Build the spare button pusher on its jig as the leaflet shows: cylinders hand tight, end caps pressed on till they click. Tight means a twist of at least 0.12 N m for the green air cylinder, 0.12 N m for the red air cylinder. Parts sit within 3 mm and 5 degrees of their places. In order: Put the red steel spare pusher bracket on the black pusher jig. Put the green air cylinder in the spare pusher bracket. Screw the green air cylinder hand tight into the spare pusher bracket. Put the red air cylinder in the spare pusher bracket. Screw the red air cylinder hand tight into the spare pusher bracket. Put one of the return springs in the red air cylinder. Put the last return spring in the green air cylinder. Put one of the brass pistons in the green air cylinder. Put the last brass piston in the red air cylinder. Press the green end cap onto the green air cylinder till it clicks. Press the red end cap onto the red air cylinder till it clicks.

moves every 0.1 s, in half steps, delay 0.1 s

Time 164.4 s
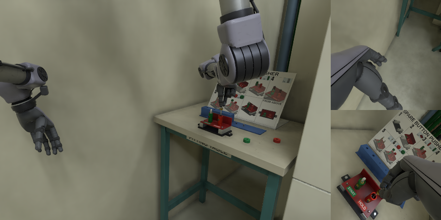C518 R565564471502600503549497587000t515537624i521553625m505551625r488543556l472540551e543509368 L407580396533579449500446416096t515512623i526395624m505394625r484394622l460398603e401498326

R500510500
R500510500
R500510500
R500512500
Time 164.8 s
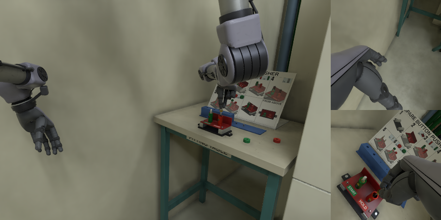C518 R566566471502600503549496587000t515537624i521553625m505551625r488543556l472540551e542509368 L407580396533579449500446416096t515512623i526395624m505394625r484394622l460398603e401498326

R500512500
R500510500
R500510500
hold
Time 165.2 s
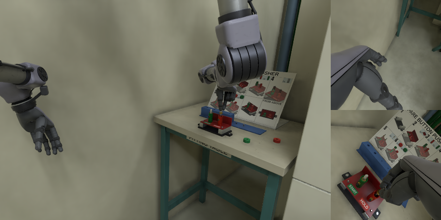C518 R566569471502600503549497587000t515537624i521553625m505551625r488543556l472540551e542509368 L407580396533579449500446416096t515512623i526395624m505394625r484394622l460398603e401498326

hold
hold
R500502500
hold
R499504498
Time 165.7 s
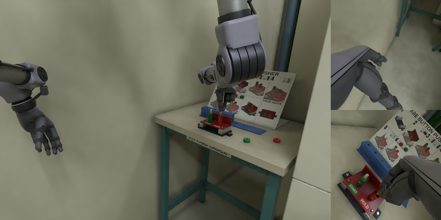C518 R566570471502600503549497587000t515537624i521553625m505551625r488543556l472540551e541509369 L407580396533579449500446416096t515512623i526395624m505394625r484394622l460398603e401498326

R499504498
hold
R500504500
hold
